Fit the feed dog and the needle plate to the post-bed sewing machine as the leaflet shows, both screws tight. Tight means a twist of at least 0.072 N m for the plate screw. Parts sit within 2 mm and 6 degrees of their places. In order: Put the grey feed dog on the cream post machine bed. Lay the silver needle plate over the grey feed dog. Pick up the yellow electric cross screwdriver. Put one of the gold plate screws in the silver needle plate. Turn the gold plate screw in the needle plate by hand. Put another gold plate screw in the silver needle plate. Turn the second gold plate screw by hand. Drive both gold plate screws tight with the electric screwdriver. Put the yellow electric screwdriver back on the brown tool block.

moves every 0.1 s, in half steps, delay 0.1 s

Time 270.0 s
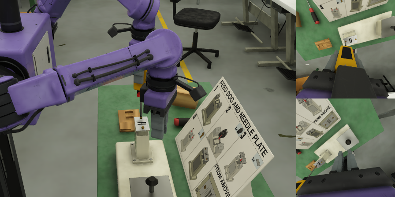C531 R509629412501600499465500406015e433586376 L498627479499600501466500406047e443558541

hold
hold
hold
hold
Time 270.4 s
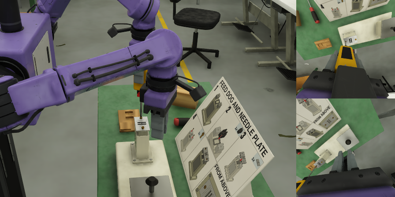C531 R509629412501600499465500406015e434586376 L498627479499600501467500406047e443558541

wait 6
L500502500
L500504500
L500508500
hold
L500510500
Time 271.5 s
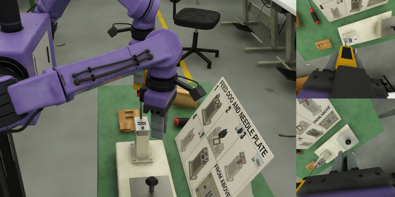C531 R509629412501600499465500406015e433586376 L498627479499600501465500406047e443558541

hold
hold
hold
hold
